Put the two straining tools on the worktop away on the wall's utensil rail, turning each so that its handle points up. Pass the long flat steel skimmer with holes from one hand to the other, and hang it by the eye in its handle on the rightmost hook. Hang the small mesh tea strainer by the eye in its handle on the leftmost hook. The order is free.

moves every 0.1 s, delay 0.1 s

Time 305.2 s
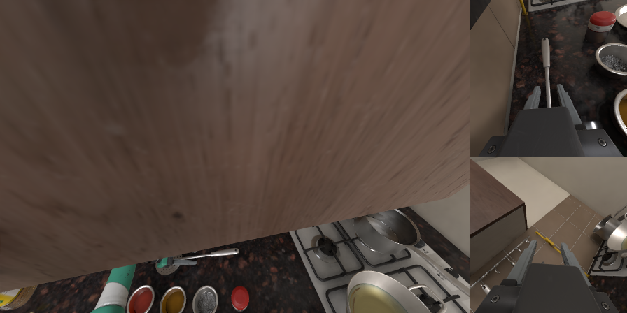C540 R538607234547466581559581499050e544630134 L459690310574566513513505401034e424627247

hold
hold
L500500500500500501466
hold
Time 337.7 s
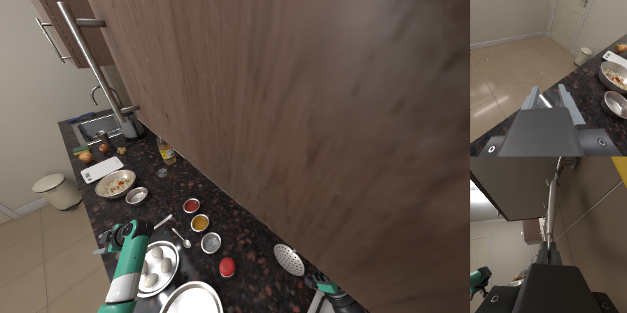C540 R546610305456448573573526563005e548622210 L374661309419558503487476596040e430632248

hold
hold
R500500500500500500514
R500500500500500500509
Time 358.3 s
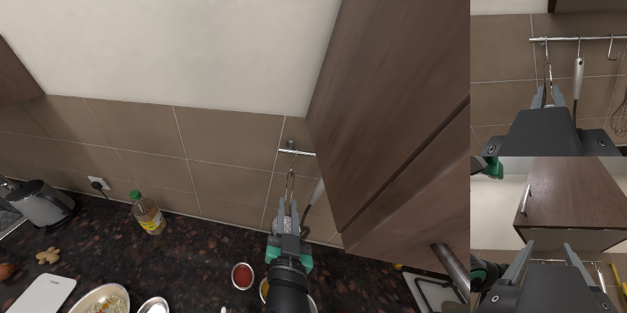C540 R557568237511426567599503486060e513636153 L534585310526498597597495474017e474622227

L502507511519500496500
L502506512520501496500
L503505513520501496500
L503505513519501496500
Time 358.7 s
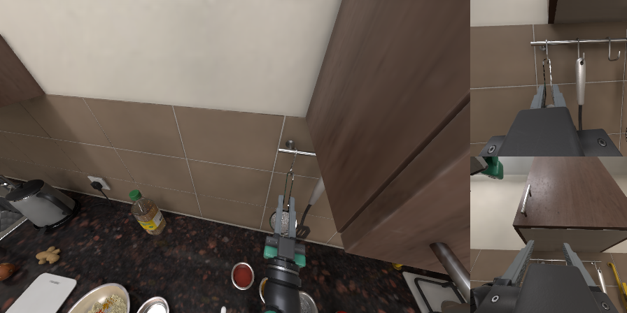C540 R557568237511426567599503486060e513636153 L534587314525474593596496474017e470624228

L504503514519500496500
L503503514520500496500
L504502514520500496500
L504500512519501496500
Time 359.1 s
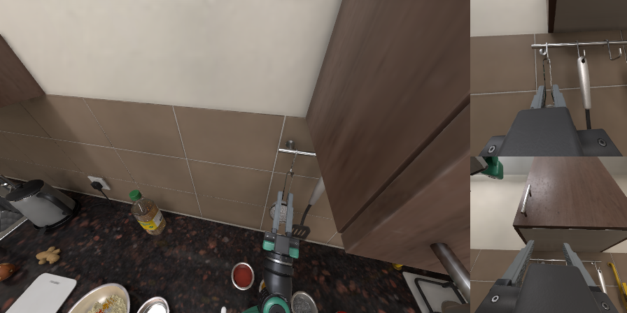C540 R557568237511426567599503486060e513636153 L535589319522451584596498474017e472620234

L504499507513502497500
hold
hold
hold
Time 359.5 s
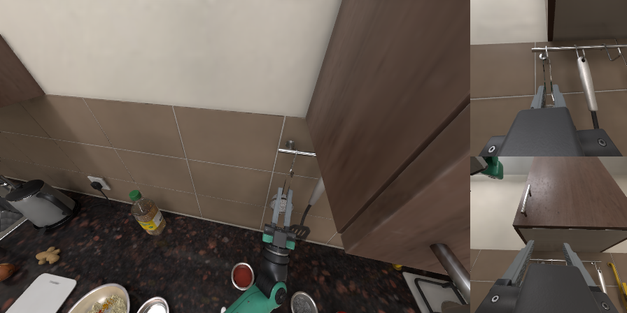C540 R557568237511426567599503486060e513636153 L536589322522439576596499472017e476615239

hold
L500500500500500500527
hold
hold
hold
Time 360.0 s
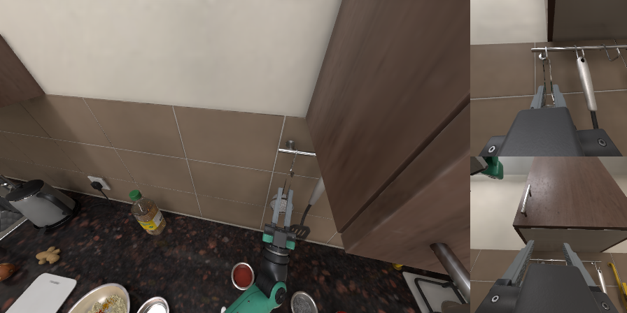C540 R557568237511426567599503486060e513636153 L537589322522439576596499472031e476615239

hold
hold
L499501495
L497502487
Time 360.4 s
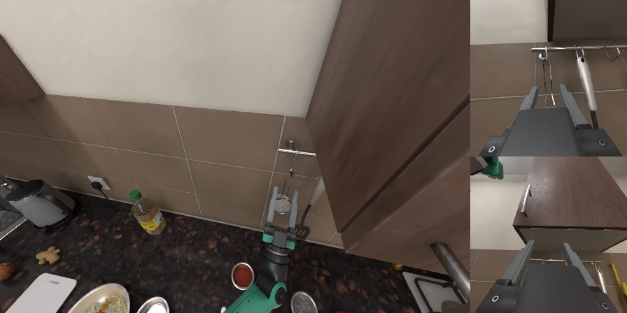C540 R557568237511426566599503486060e513636153 L536589322522438576596499472044e476615239

L495504476500500500505
L493505467
L491505461500500500511
L491505457
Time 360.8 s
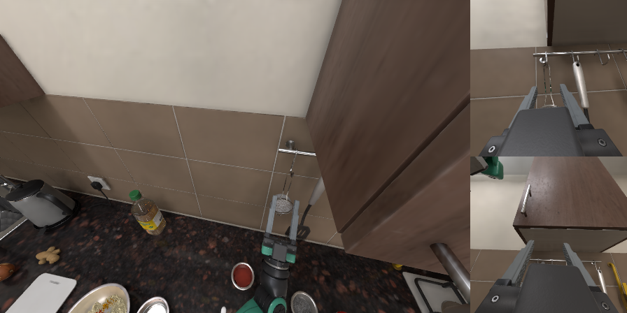C540 R557568237511426566599503486060e513636153 L534591311522439576596499472055e470623231

L490506455501500500505
L490506455
L492504464
L495502479
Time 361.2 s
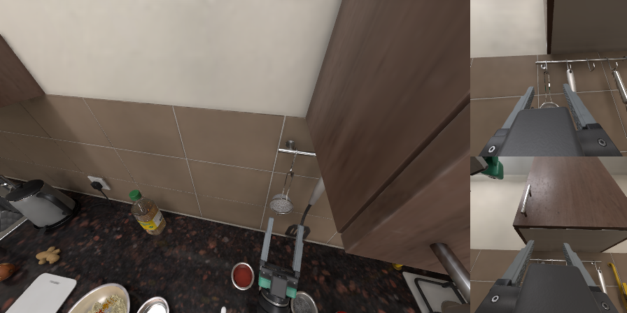C540 R557568237511426566599503486060e513636153 L531593296522439576596499471060e463629222

hold
hold
hold
hold
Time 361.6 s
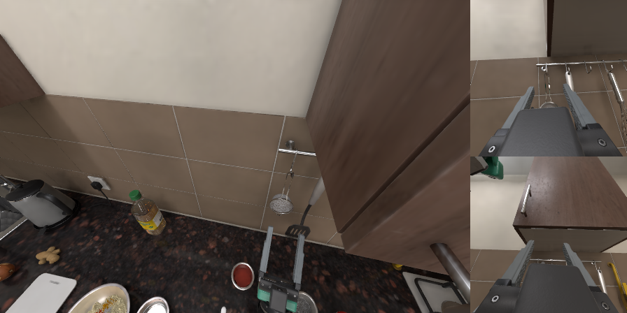C540 R557568237511426567599503486060e513636153 L530593294522438576596499472060e462630221

hold
hold
hold
hold
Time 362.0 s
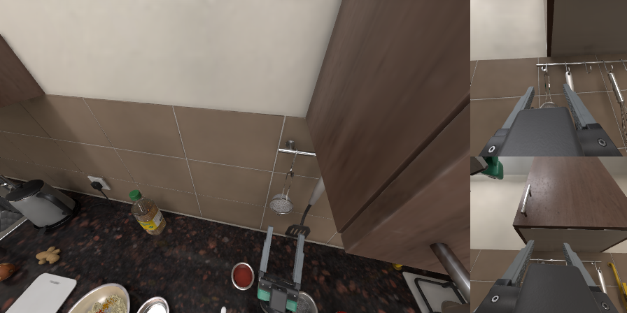C540 R557568237511426567599503486060e513636153 L530593294522438576596499472060e462630221

hold
hold
hold
hold
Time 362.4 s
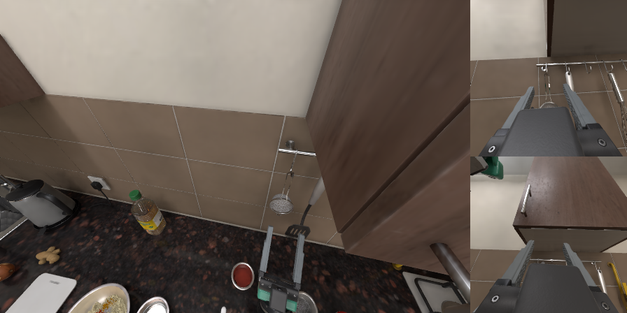C540 R557568237511426567599503486060e513636153 L530593294522438576596499472060e462630221

done
